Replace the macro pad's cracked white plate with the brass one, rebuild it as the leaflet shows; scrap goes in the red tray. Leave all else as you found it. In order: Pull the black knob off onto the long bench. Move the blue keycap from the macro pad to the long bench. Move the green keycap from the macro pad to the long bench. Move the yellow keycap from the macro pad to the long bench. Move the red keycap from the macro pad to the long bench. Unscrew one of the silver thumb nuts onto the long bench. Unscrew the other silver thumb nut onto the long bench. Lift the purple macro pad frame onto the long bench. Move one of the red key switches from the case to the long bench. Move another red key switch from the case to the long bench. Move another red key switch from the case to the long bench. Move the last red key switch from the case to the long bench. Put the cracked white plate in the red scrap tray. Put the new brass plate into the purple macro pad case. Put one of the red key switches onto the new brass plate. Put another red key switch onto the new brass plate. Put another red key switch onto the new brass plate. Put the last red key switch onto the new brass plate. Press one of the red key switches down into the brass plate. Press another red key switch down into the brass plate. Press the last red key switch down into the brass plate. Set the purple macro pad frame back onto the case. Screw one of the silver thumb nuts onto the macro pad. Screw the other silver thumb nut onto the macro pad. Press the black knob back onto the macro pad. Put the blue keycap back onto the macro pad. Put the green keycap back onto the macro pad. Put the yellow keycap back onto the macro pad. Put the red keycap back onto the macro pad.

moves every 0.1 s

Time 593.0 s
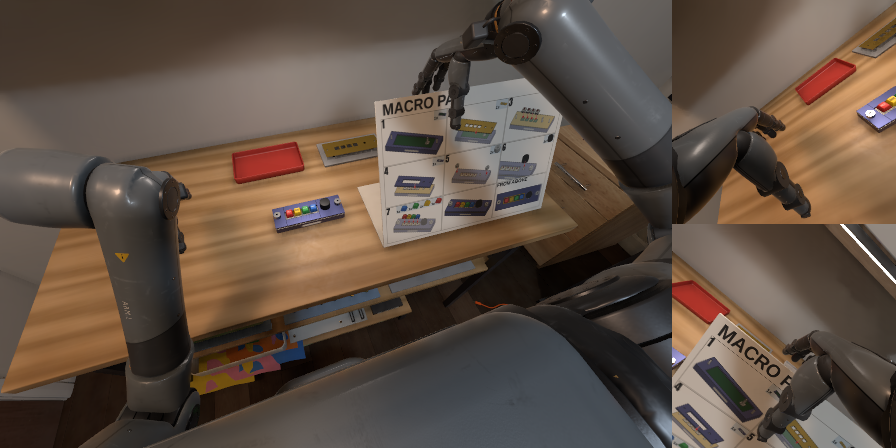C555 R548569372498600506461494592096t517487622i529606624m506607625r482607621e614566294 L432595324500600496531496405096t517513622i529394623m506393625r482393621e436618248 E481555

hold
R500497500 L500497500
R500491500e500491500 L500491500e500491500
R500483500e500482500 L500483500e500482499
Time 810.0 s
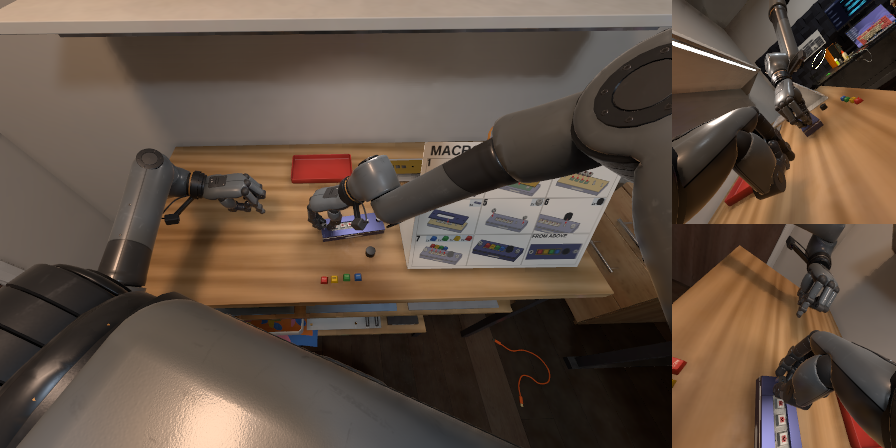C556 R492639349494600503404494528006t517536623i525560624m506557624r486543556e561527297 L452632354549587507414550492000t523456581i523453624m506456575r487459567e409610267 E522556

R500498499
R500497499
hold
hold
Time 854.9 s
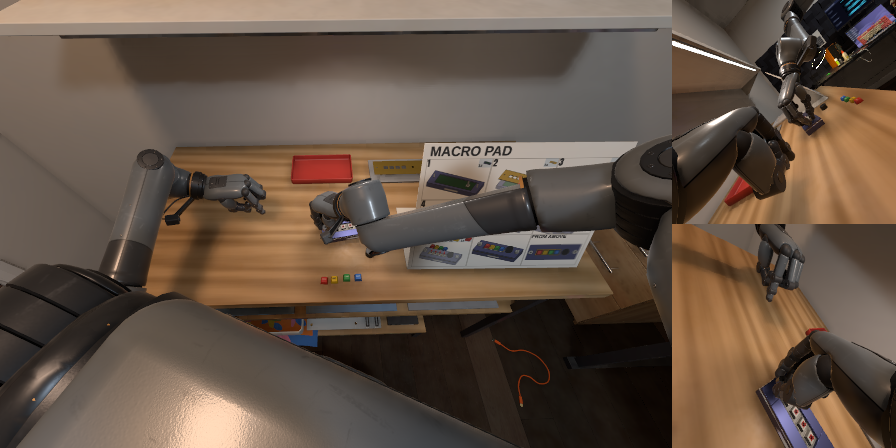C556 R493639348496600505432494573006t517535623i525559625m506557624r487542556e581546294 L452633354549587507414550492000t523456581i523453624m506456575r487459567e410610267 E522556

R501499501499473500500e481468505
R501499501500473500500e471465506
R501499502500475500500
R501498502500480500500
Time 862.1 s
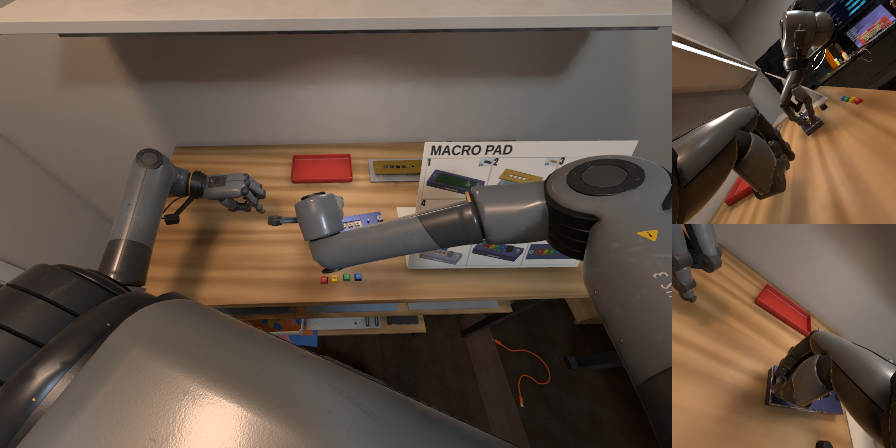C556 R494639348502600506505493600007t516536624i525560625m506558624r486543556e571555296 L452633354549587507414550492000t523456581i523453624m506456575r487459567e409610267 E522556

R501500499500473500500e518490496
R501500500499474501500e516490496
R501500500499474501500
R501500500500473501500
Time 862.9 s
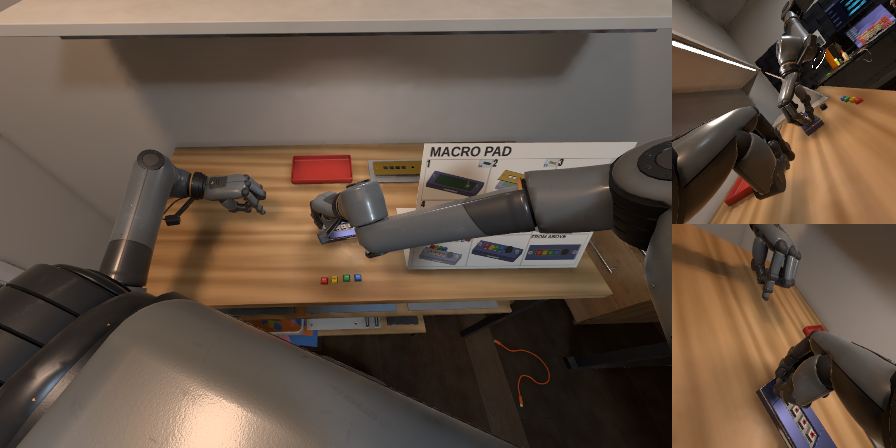C556 R493640348497600506435494576006t516536623i525560625m506558624r486543556e580545294 L452633354549587507414550492000t523456581i523453624m506456575r487459567e410610267 E522556

R501500500499473500500
R501500500500473501500
R501500500500475501500
R500499500500480500500
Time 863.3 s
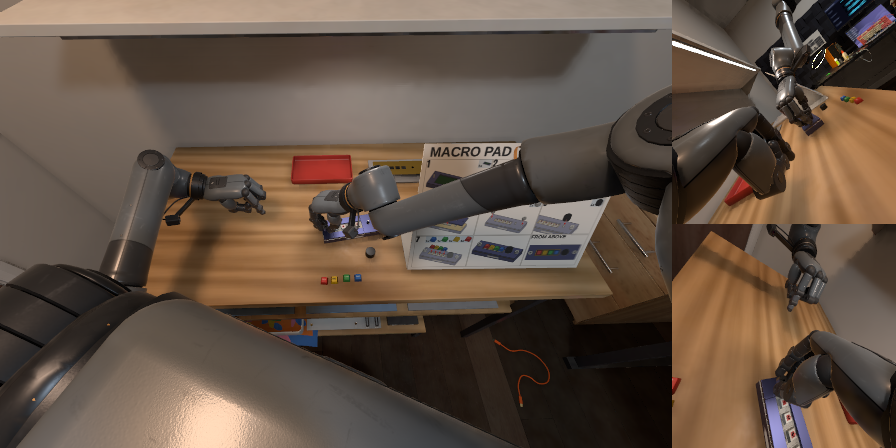C556 R493640348494600503409493541006t516536623i525560625m506558624r486543556e571533296 L452633354549587507414550492000t523456581i523453624m506456575r487459567e410610267 E522556

R500498500500485500500
R500498500500492500500
hold
R500498500
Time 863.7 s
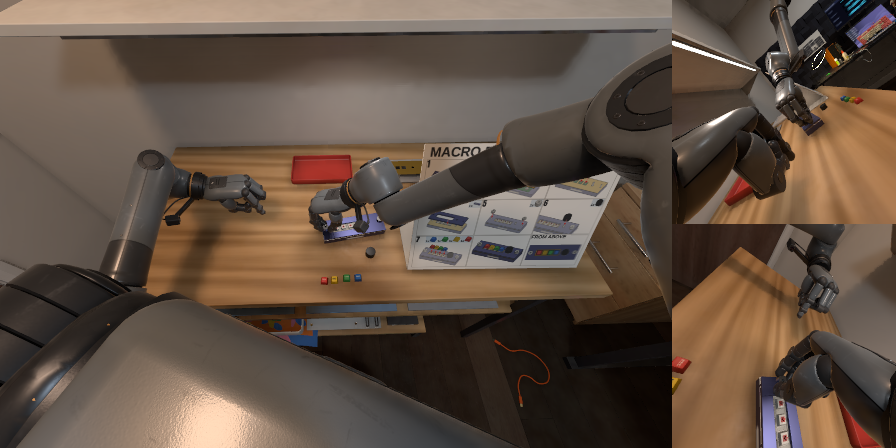C556 R493639347494600503404493528006t516536623i525560625m506558624r486543556e564529297 L452633354549587507414550492000t523456581i523453624m506456575r487459567e410610267 E522556

R500498500500500500500t502509497
hold
hold
hold
R500500500
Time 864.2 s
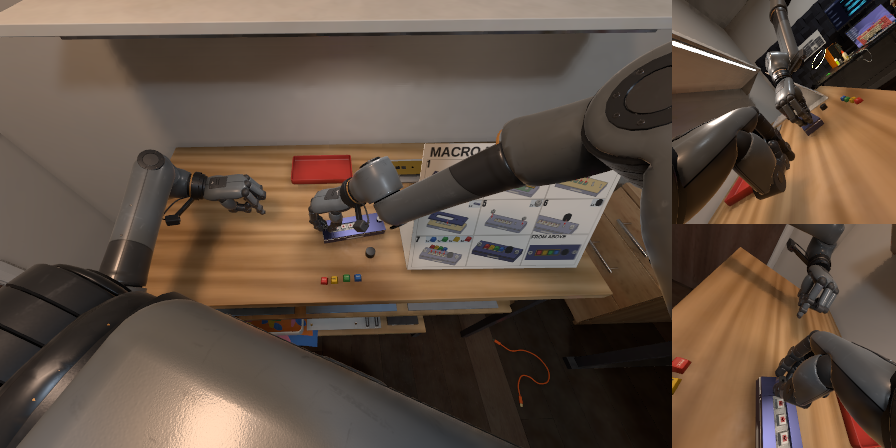C556 R493639348494600503404494528006t517536623i525560625m506558624r486543556e564529297 L452633354549587507414550492000t523456581i523453624m506456575r487459567e410610267 E522556

R500502500t501507498i500495499m500497499
Rt500502500i500498500m500499500
Rt500499500i500501500m500501500
Rt500499500i500502500m500502500
Rt500498500i500502500m500502500
Rt500498500i500503500m500503500
Rt500498500m500503500
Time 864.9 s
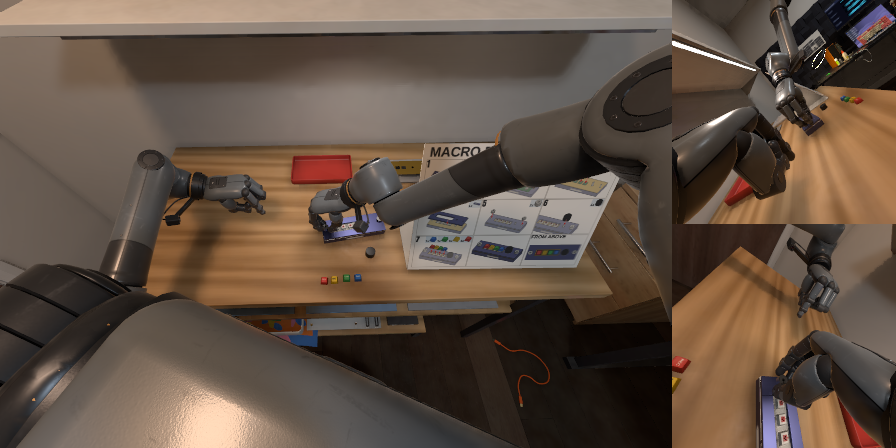C556 R493640348494600503404493528012t517533624i525562625m506561624r486543556e564529297 L452633354549587507414550492000t523456581i523453624m506456575r487459567e410610267 E522556

hold
Rt500498500i500499500m500501500r500499502
Ri500499500r500499505
R500500500500501500500r500499505
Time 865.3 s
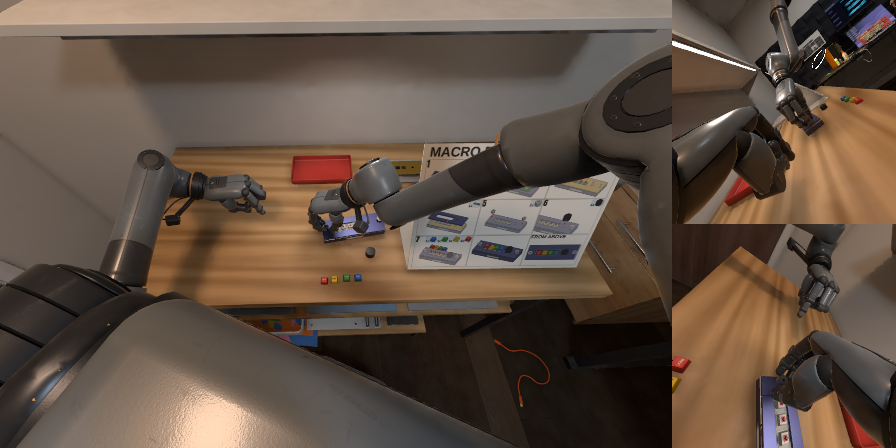C556 R493640348494600503404494528015t517531624i525563625m506563624r487542559e564529297 L452633354549587507414550492000t523456581i523453624m506456575r487459567e410610267 E522556

R500500500500509500500r500499505
R499500499500519500500r500499505
R499500498499530500500r500499505e544537494
R500500499500538500500r500499504e541548492
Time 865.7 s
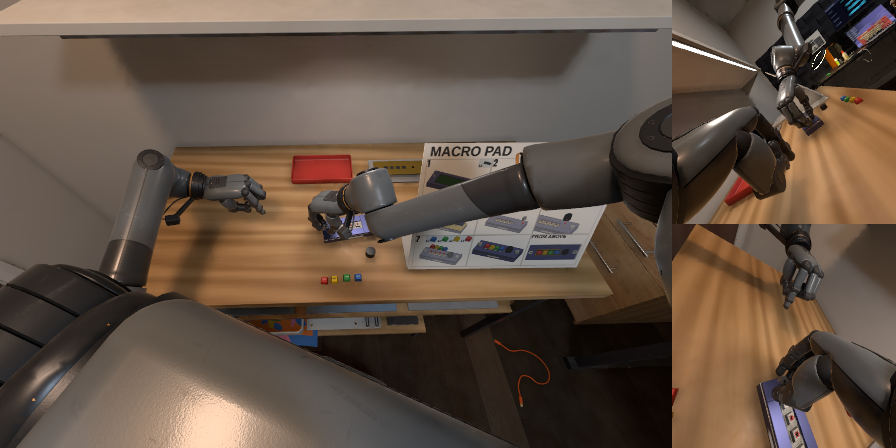C556 R493640347495600503415494552015t517531624i525563625m506563624r487541564e575537296 L452633354549587507414550492000t523456581i523453624m506456575r487459567e410610267 E522556

R501499501501543500500e525546493
R499499501501544500500
R498500500500544500500
R498501500500544500500e481522505
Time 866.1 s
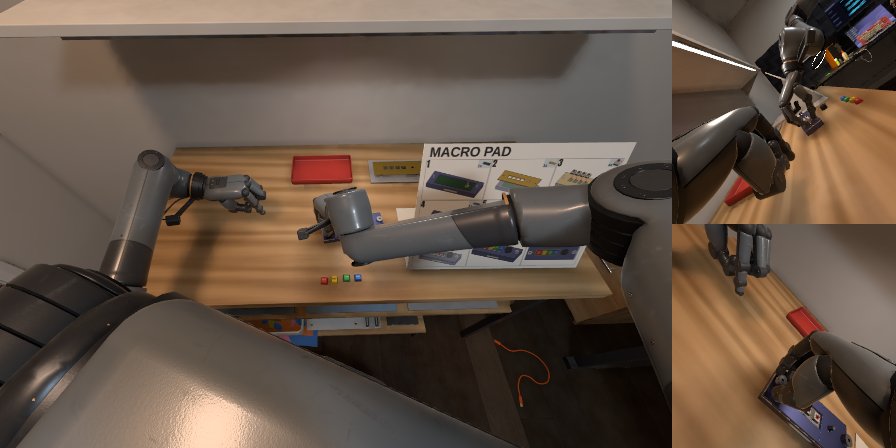C556 R494640348498600505462494592015t517531624i525563625m506563624r487540567e580554294 L452633354549587507414550492000t523456581i523453624m506456575r487459567e410610267 E522556

R498500500501544499500e473517507
R498500500501544499500e469517506
R498499500500543499500e466518504
R498500500500543499500e463518503
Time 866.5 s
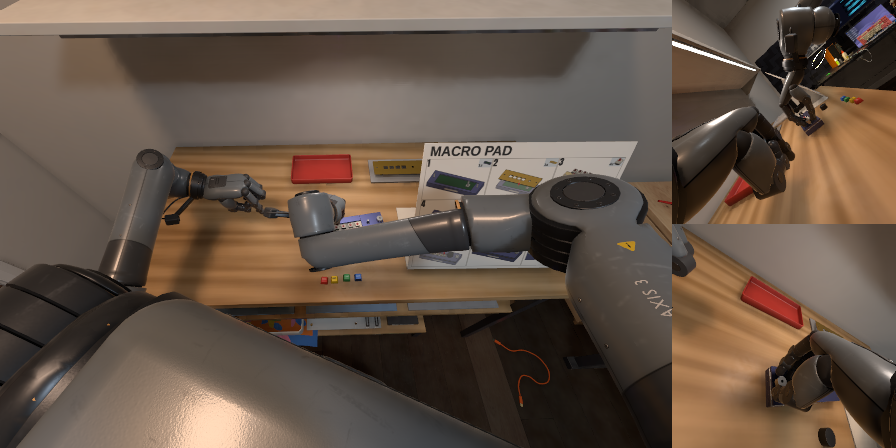C556 R495639348502600505533495594015t517531624i525563625m506563624r487540567e569561296 L452633354549587507414550492000t523456581i523453624m506456575r487459567e409610267 E522556

R498501500500544499500e461519501
R499500500500543499500e462516499
R499500500500535499500e467504500
R499500500501525499500e474497500
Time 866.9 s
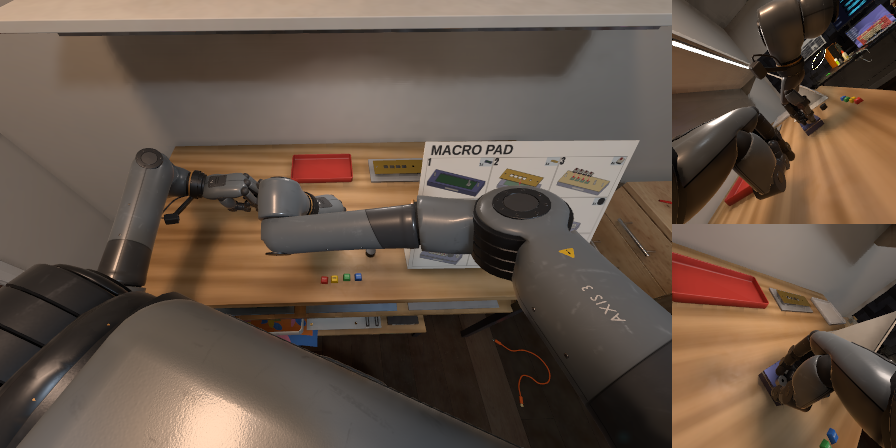C556 R495638347505600503578494562015t517531624i525563625m506563624r487540567e554566296 L452632354549587507414550492000t523456581i523453624m506456575r487459567e409610267 E522556

R499499500501513499500
R499499500500504500500
hold
hold
Rt500503500i500496500m500498500
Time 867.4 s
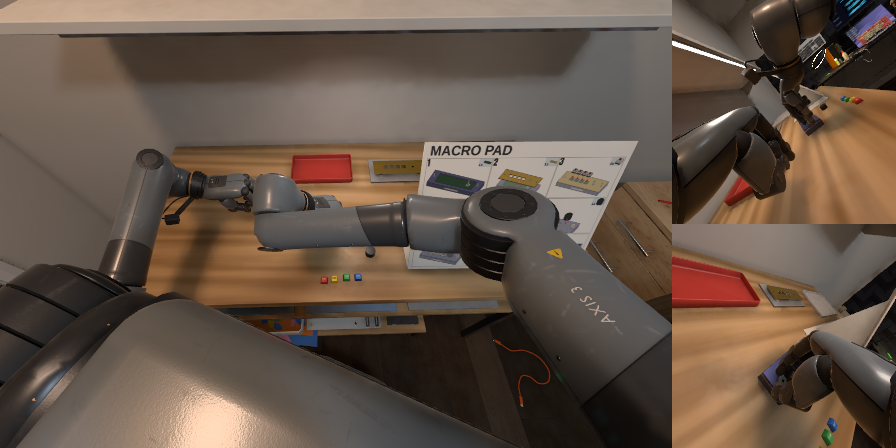C556 R495639347506600503583494556015t517531624i525563625m506563624r487540567e550566296 L452633354549587507414550492000t523456581i523453624m506456575r487459567e409610267 E522556

R500500500t500506500i499494500m500496500
Ri499494500m500496500
Rt500505500i500498499m500495500
Rt500503499i500496499m500499500
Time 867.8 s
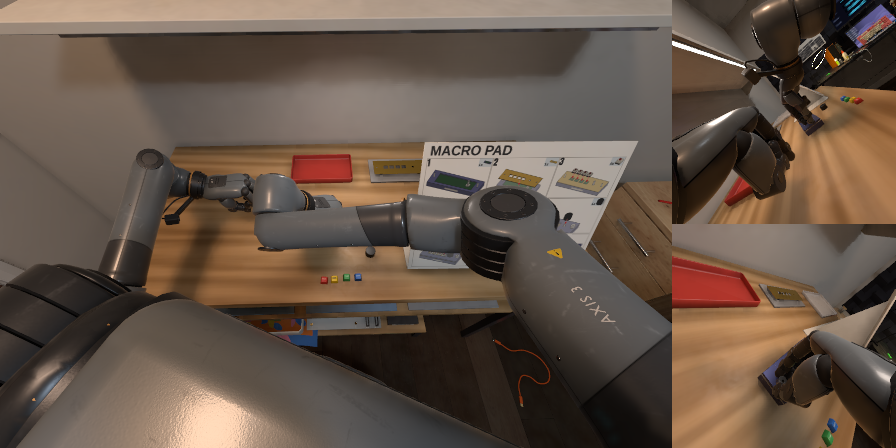C556 R495639347506600503583494556009t517534624i525559626m506559625r487540567e550566296 L452633354549587507414550492000t523456581i523453624m506456575r487459567e409610267 E522556

Rt501507497i500495498m500498498r500500499
Rt501510496i499493498m500497498r500500497
Rt501508497i500494498m500497498
R500500500500499500500r500500497
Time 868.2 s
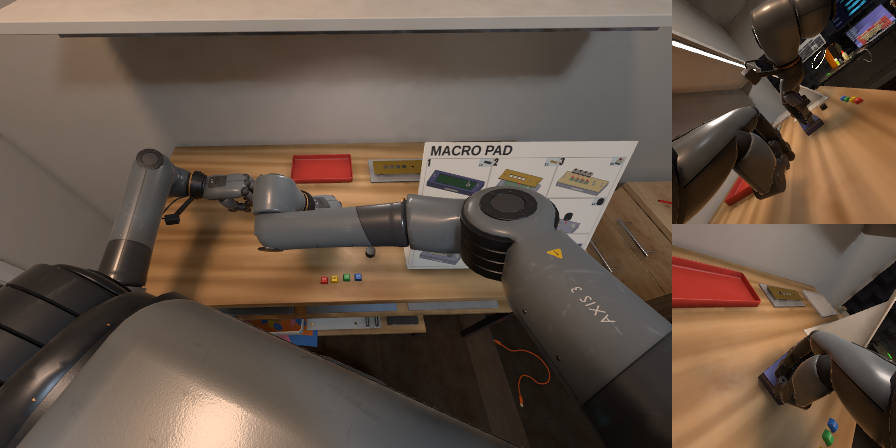C556 R495639347506600503583494556008t517535623i525559625m506559624r487540564e550566296 L452633354549587507414550492000t523456581i523453624m506456575r487459567e409610267 E522556

R500500499500493500500r500500497
R500500499500485500500t501508498
R500500499500476500500r500500497
R500500499500469500500t501509498i499494498r500500497e526486503
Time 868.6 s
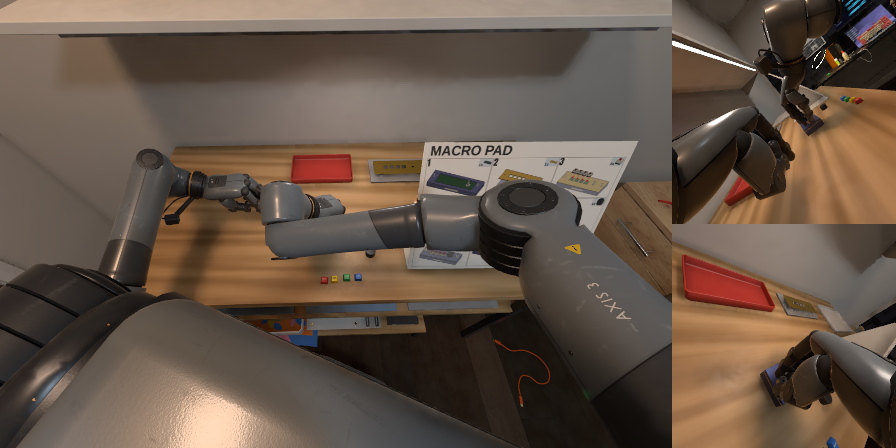C556 R494639347505600504565494576007t517535623i525559625m506559624r487540561e555564297 L452633354549587507414550492000t523456581i523453624m506456575r487459567e409610267 E522556

R501500499500466500500i499493498m500497499e528483502
R501500499500465500500t501510497m500496499r500501497e529483500
R501500499500465501500e529484499
R502500498500465501500e528486498
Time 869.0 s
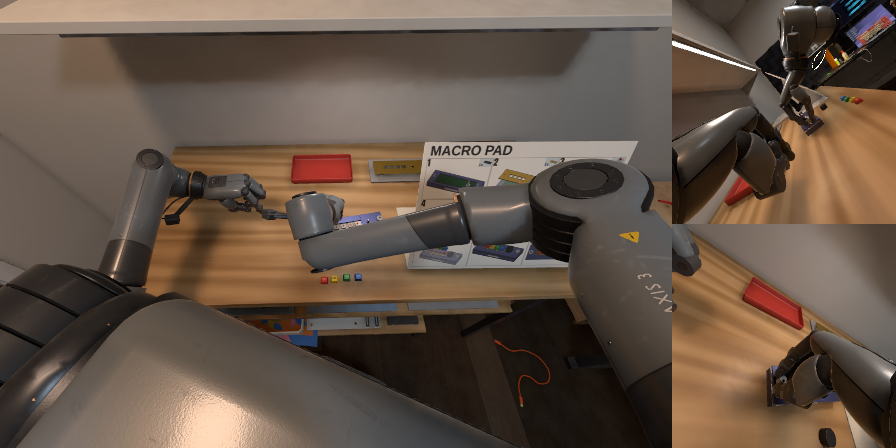C556 R494638348502600506518493598007t517536623i525559625m506559624r487541557e567556297 L452632354549587507414550492000t523456581i523453624m506456575r487459567e409610267 E522556

R502500499499465500500r500501499e526486496
R501500499499465500500e524487495
R502500500500466501500e521487495
R502501500500466501500e518486495
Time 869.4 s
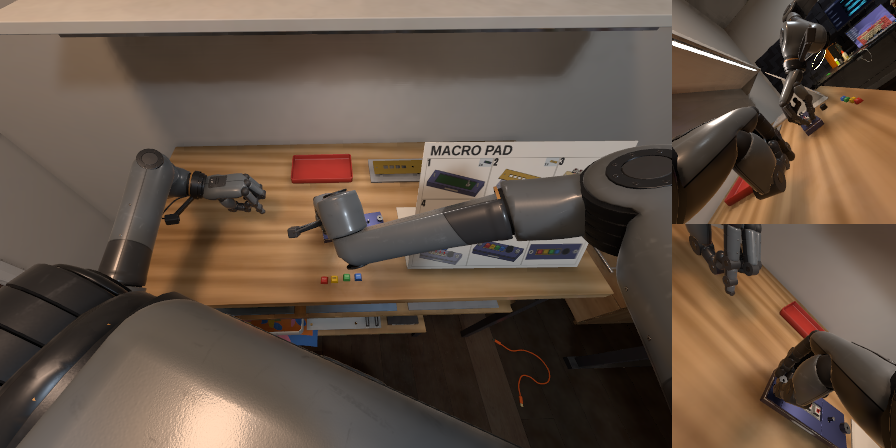C556 R494639348499600506467494594006t516536623i525559625m506559624r487542557e577551295 L452633354549587507414550492000t523456581i523453624m506456575r487459567e409610267 E522556

R502501500500465501500
R502501500500465500500
R502501500499465500500
R501501501499465500500
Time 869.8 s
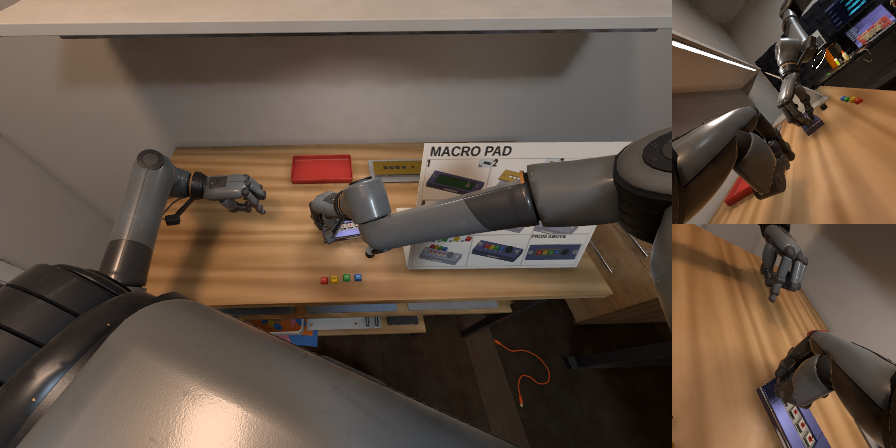C556 R493639347496600505424494565006t516536623i525559625m506559624r487542557e580544294 L452633354549587507414550492000t523456581i523453624m506456575r487459567e410610267 E522556

R501501501499466501500
R501500501500467501500
R501500501500473500500e458472504
R501500502500480500500t502507498i500494498m500497498
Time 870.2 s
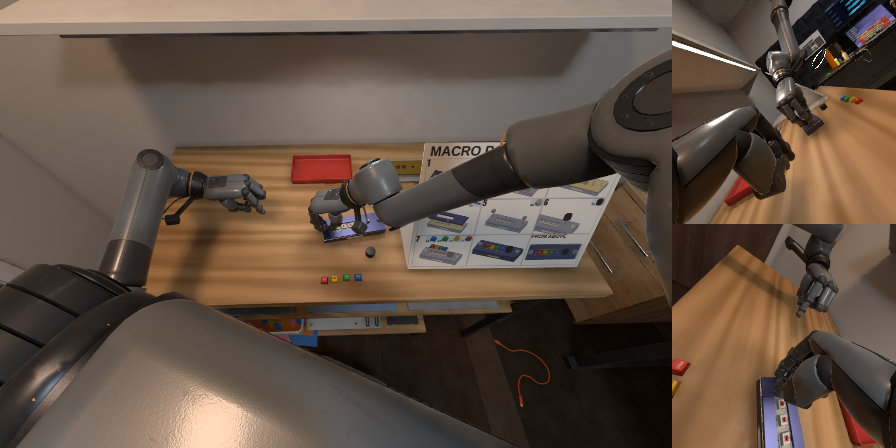C556 R493639347494600503404494526006t516536623i525559625m506559624r487542557e566529297 L452633354549587507414550492000t523456581i523453624m506456575r487459567e410610267 E522556

R501500501499490500500t501502499i500498499m500499499
R501500501499497500500t500499500i500501500m500501500
Ri500502500m500502500
Rt500498500i500502500m500502500
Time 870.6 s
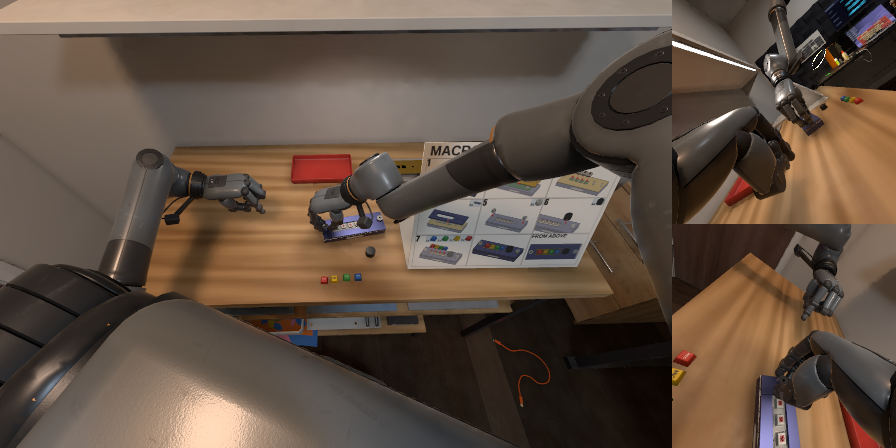C556 R493639348494600502402494521010t516535623i525561625m506561624r487542557e561528297 L452633354549587507414550492000t523456581i523453624m506456575r487459567e409610267 E522556

Rt500498500i500502500m500503500
Rt500497500i500503500m500503500
Rt500498500
R500500499500502500500i500501500m500500501
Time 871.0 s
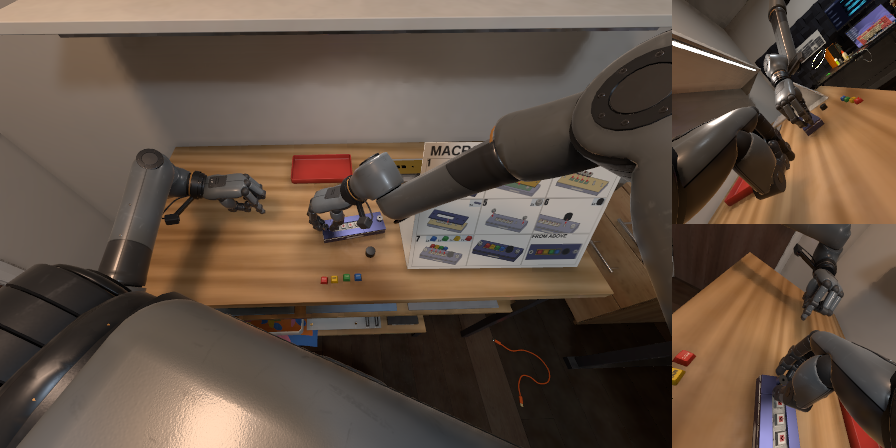C556 R493639348494600502402494521015t516532623i525564625m506564624r487542557e561528297 L452633354549587507414550492000t523456581i523453624m506456575r487459567e409610267 E522556

R500500499500509500500m500499500r500499504
R499500499500519500500t501499500m500499500r500498506
R498501499500531500500i500500499r500498507
R499500499500540500500r500499506e550550493
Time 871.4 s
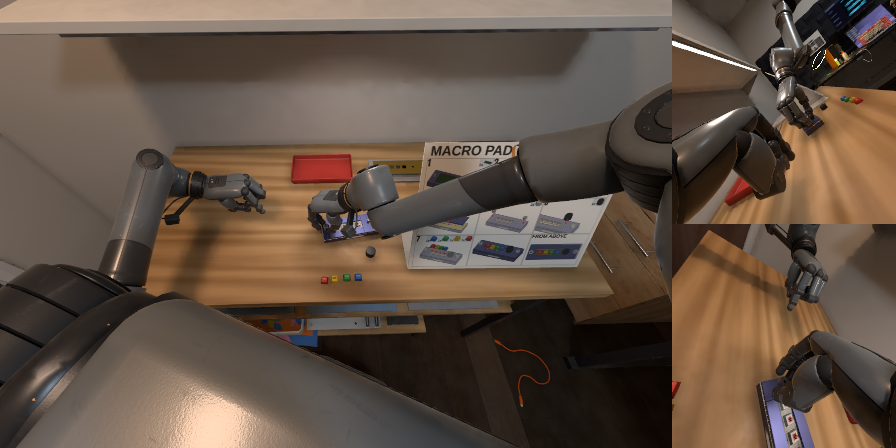C556 R493639347495600503415494553015t517531623i525563625m506563624r487540563e572534296 L452633354549587507414550492000t523456581i523453624m506456575r487459567e410610267 E522556

R501499500501544499500r500500504e535552492
R500499501501545500500e515543495
R498499500501545500500e496532500
R497499500501545500500i500499500e484523504
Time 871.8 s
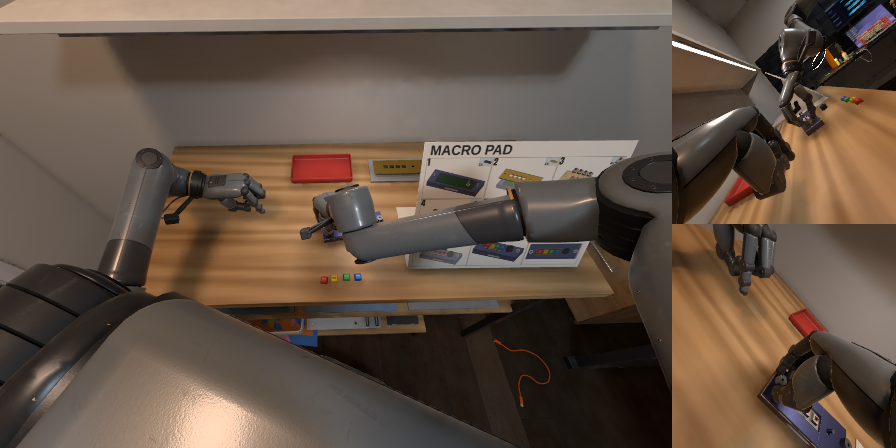C556 R494639348498600505466494594016t517531623i525564624m506563624r487540566e580552294 L452633354549587507414550492000t523456581i523453624m506456575r487459567e409610267 E522556

R497500500501545500500e475520506
R498501500500546499500r500500501e469520506
R498500501500545499500e465519505
R498501500500545499500e463520503
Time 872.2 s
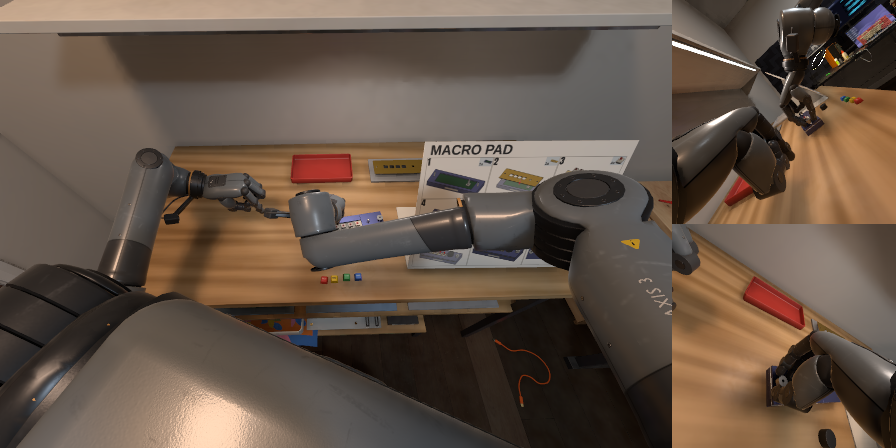C556 R495639348502600505531495595015t517531623i525563624m506563624r487540567e569560296 L452632354549587507414550492000t523456581i523453624m506456575r487459567e409610267 E522556

R498500501501545499500e461519500
R498500500501544499500e460517498
R499500500500536499500e465505500
R499500500500526499500e474498500
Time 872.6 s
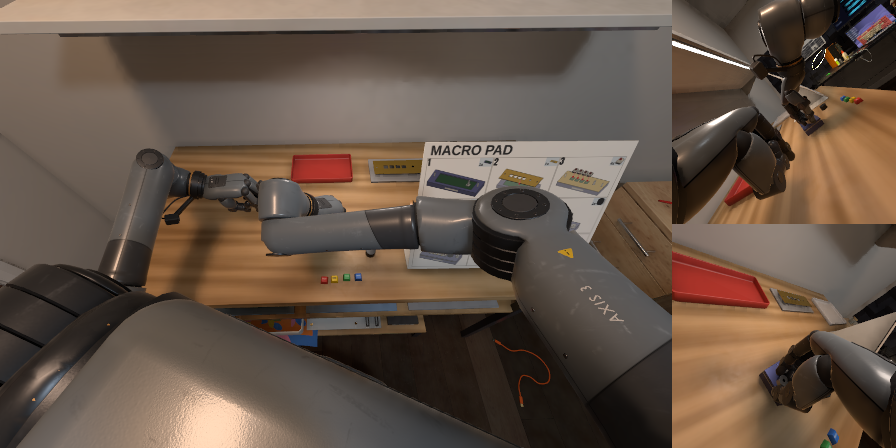C556 R495639347505600503578494562015t517531623i525563624m506563624r487540567e554566296 L452632354549587507414550492000t523456581i523453624m506456575r487459567e410610267 E522556

R499499501501514499500e485498500
Re494499499
R500500499500500500500
hold
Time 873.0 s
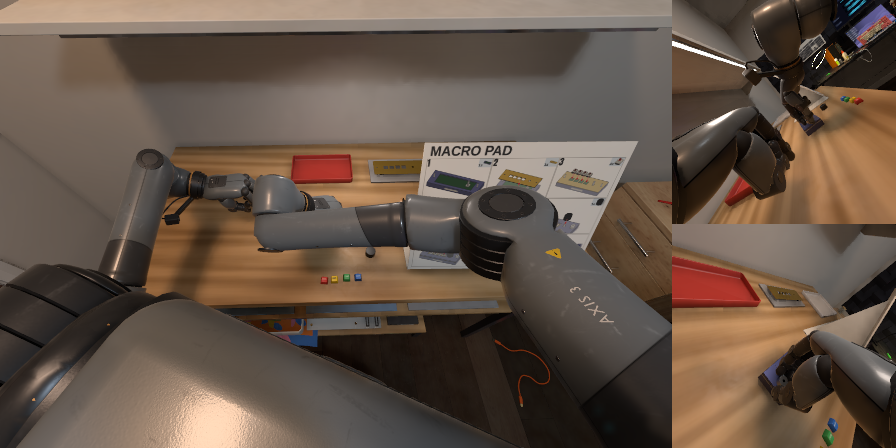C556 R495639347506600503583493556015t517531623i525563624m506563624r487540567e550566296 L452633354549587507414550492000t523456581i523453624m506456575r487459567e409610267 E522556

hold
R501499500
R502499499t500502500i500498500m500498500
Rt500504500i500496500m500495500
hold
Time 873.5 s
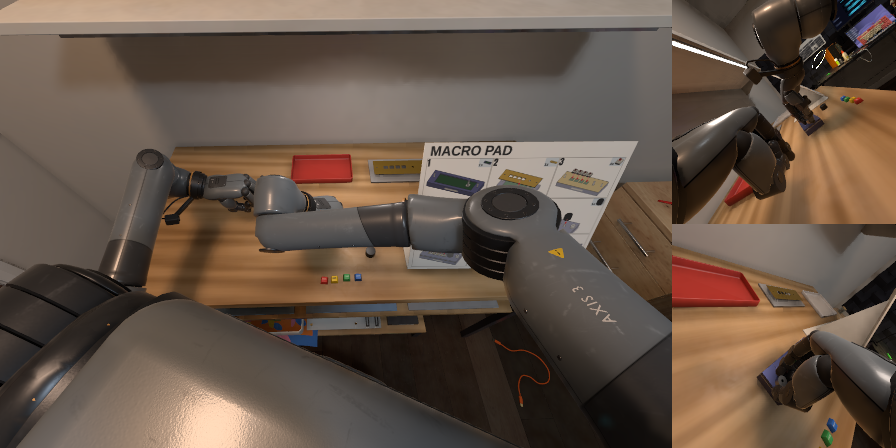C556 R495639347506600503583494556012t517532623i525561624m506561624r487540567e551566296 L452633354549587507414550492000t523456581i523453624m506456575r487459567e409610267 E522556

Rt500504500i500496500m500495500
R500500500500499500500t500498500i500501500m500495500
R500500500500493500500t500498500m500495500
R500500499500485500500t500503499i500498499m500500499
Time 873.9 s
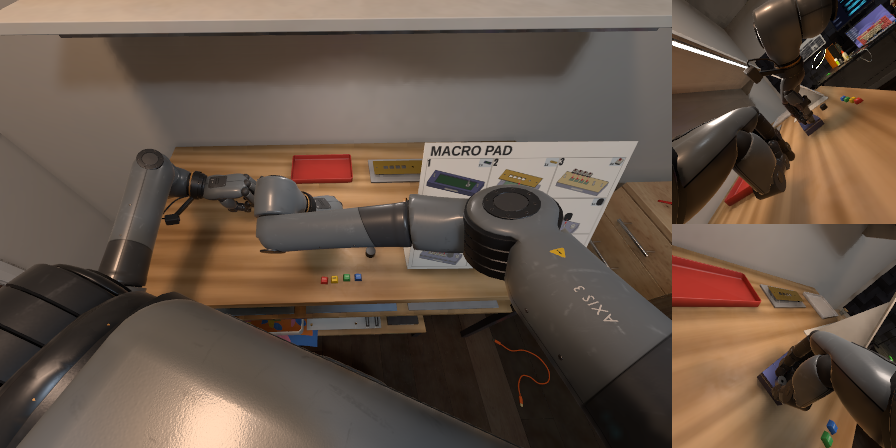C556 R495639347506600503580493560010t517532624i525561625m506556625r487540567e552565296 L452633354549587507414550492000t523456581i523453624m506456575r487459567e410610267 E522556

R500500500500476500500t501508498i500495499m500499498r500500498
R500500500500469500500t501510498i500494499m500499498r500500497
R501500499500466500500t501507499i500495499e528483502
R501500499500465501500t501507498m500497499r500500497e529482501
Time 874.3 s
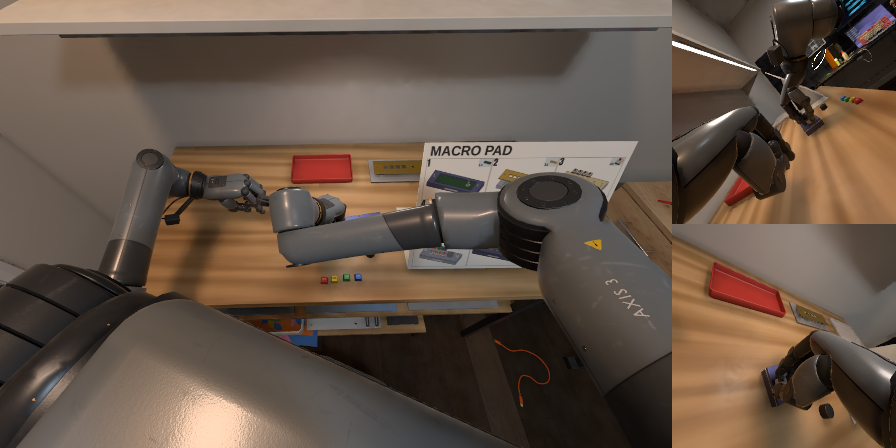C556 R495639347504600505549493587007t517535623i525560625m506556624r487540564e561560297 L452633354549587507414550492000t523456581i523453624m506456575r487459567e410610267 E522556

R501500499499465501500t501508498i500494498r500500497e528484499
R501500499499465500500t501509497m500497499e527485497
R501500499500466500500t500509497i499493498r500500497e525486496
R500500499500466501500t500509497i499491497e524487495
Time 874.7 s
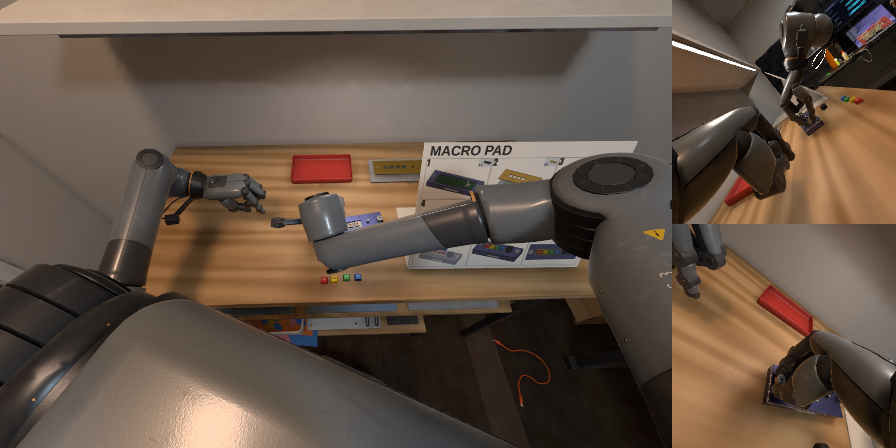C556 R495639348502600506499494600006t518536623i525561625m506554623r487540561e572554296 L452633354549587507414550492000t523456581i523453624m506456575r487459567e409610267 E522556

R500500499500465501500t499505499i499492498m500500501r500500497e521487495
R501500499500465501500m500501501r500501497e518485495
R500499499499465501500
R500499499499465500500t498505498i499490497
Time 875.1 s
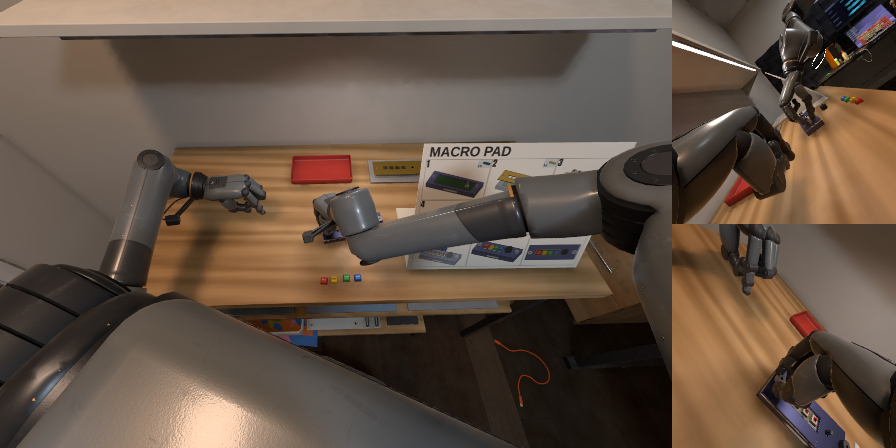C556 R494640348498600506450494586005t518536623i525562626m506553623r487541558e579548294 L452633354549587507414550492000t523456581i523453624m506456575r487459567e409610267 E522556

R500500499499465500500i499491497r500502499
R500500499499465501500
R500500499500465501500t500507498i499491497
R501500500500467501500t500506498
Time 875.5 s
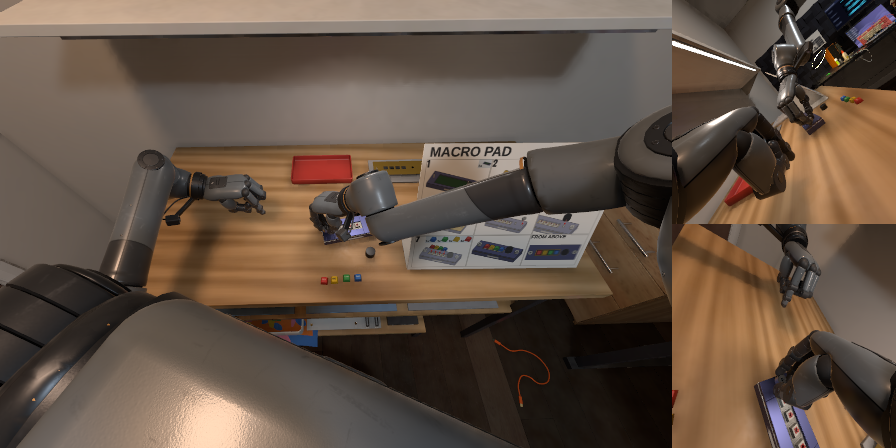C556 R493640347495600504413494549006t517536623i525561625m506554624r486543557e575536296 L452633354549587507414550492000t523456581i523453624m506456575r487459567e409610267 E522556

R501499501500473500500t500505499m500501500
R501499500500480500500t500504499i499494498e469485502
R501499500499489500500t500502499i500498499e485496500
Rt500500499i500501500e495499500
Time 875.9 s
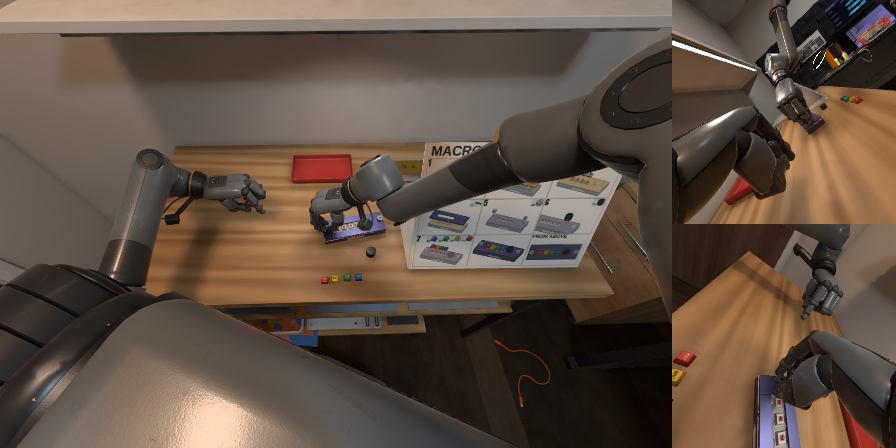C556 R494639347494600502402494521007t517535623i525562625m506554624r486543557e562528297 L452632354549587507414550492000t523456581i523453624m506456575r487459567e410610267 E522556

Rt500499500i500501500m500501500
R500500499t500498500i500501500m500502500
Rt500497501i500501500m500503500
Rt500498500i500502499m500503500
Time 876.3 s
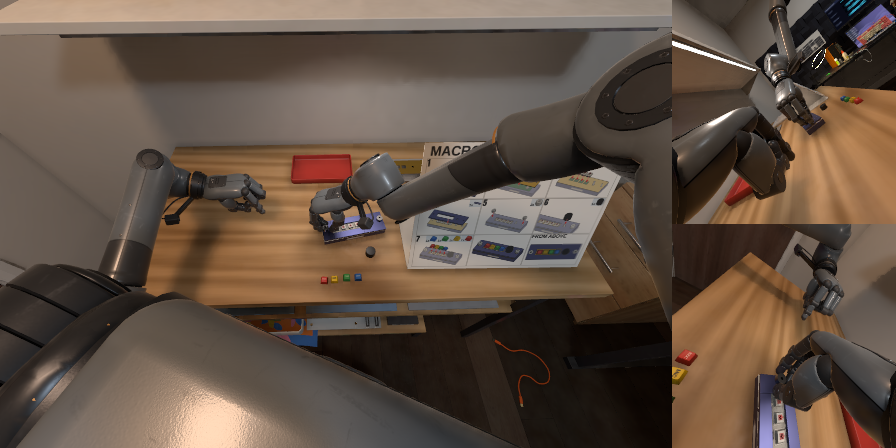C556 R493639347494600502402494521010t517534623i525565626m506556624r486543557e562528297 L452633354549587507414550492000t523456581i523453624m506456575r487459567e410610267 E522556

hold
Ri500501500
hold
R500500500500501500500i500499500
R500500500500509500500i500499500
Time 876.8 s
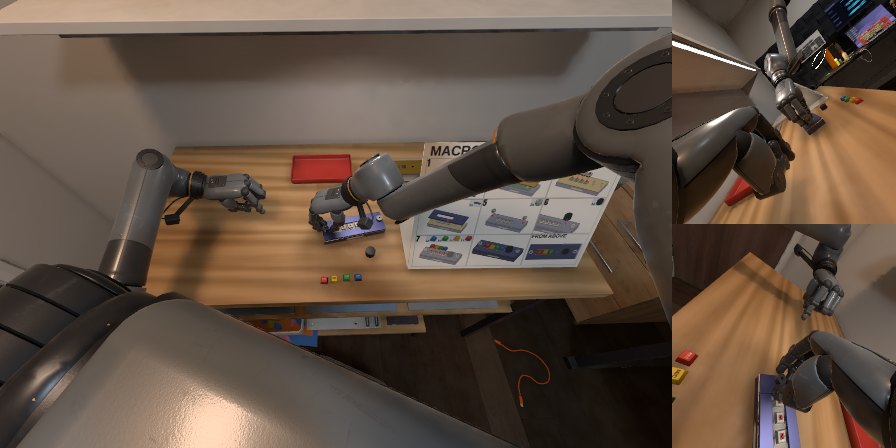C556 R493639347494600502402494521013t517533623i525566625m506558624r486543557e562528297 L452633354549587507414550492000t523456581i523453624m506456575r487459567e410610267 E522556

R499500500501519500500m500503500r500499503
R499500498500531500500t500499501i500498500m500504501r500498506
R499500498500540500500t500498501r500497507e551548492
R501499500500544500500r500499505e536552492
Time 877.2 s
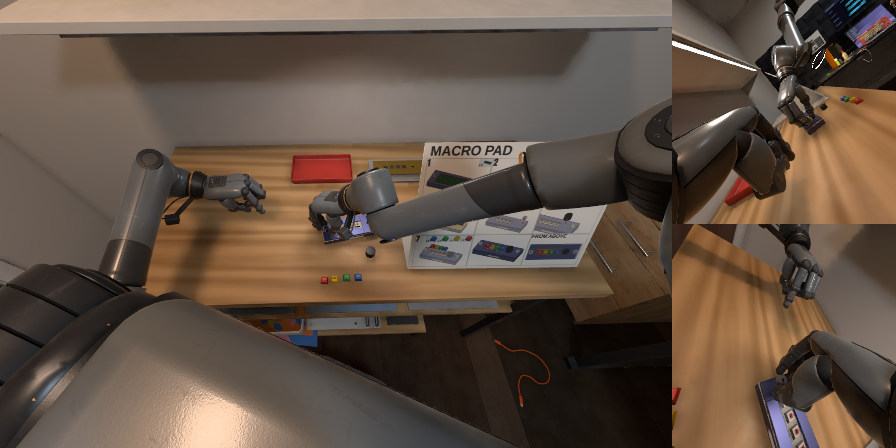C556 R493639347496600503420494559015t517532623i525564625m506562624r487541562e578540295 L452633354549587507414550492000t523456581i523453624m506456575r487459567e409610267 E522556

R500499501501545500500r500499504e514541495
R498499501501545499500e496530500
R497499500501546499500e484524504
R498501500501546500500r500500501e476521506
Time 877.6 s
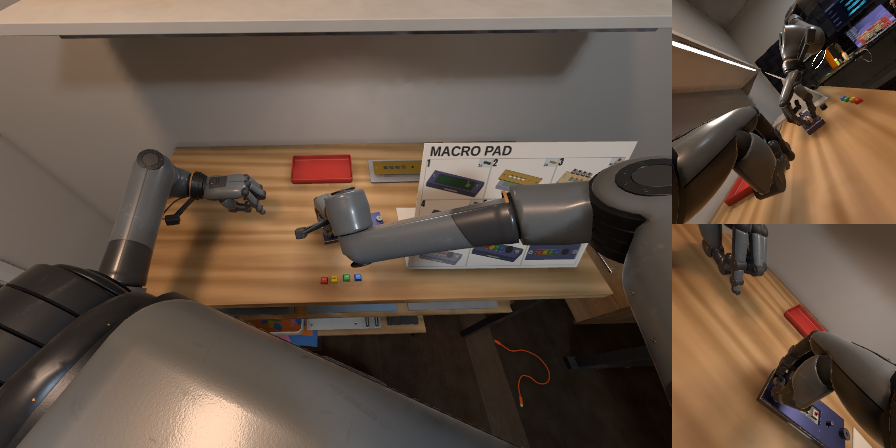C556 R494639348499600505466495594016t517531624i525564625m506562625r487540566e579554295 L452633354549587507414550492000t523456581i523453624m506456575r487459567e409610267 E522556

R498501500501545500500e470519506
R498500501500545499500e465519505
R498500501500545499500e462520503
R498500501500545499500e461520501
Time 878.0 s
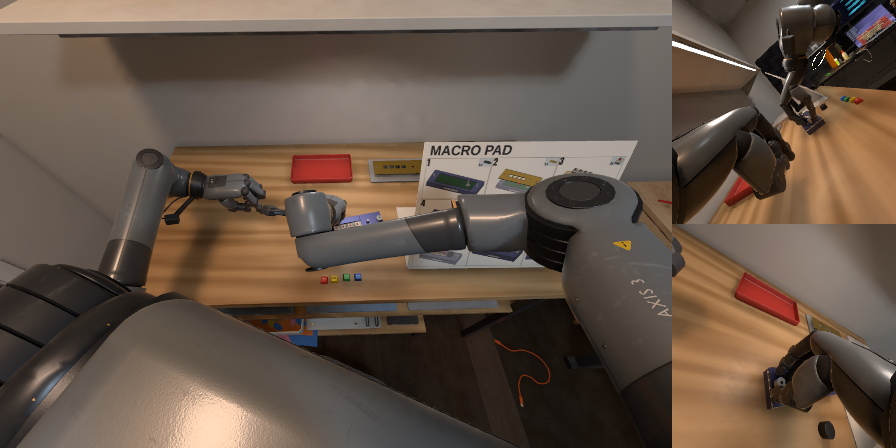C556 R495639347503600505539495592017t517530624i525564625m506562625r487540566e565562296 L452633354549587507414550492000t523456581i523453624m506456575r487459567e409610267 E522556

R499501501501543499500e461517499
R499501500500536499500t500502499e465505500
R499500500500526499500e473498501
R500499501500514499500e485498500
